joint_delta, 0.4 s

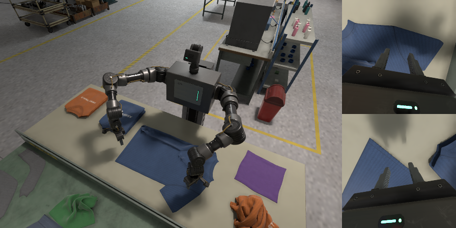R joints 103 37 -120 91 -68 10 -2, 559 -331 923, 0 0 -100, -58 -82 0, 50. L joints 101 22 -123 74 -65 17 25, 622 258 921, 0 0 -100, 88 -47 0, 50. Torso joints 747. Base. Camera 1097 334 2016, -63 -30 -72, -45 89 2

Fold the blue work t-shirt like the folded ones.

R496494498487501505493500 L496494497484501507493500 B513500500
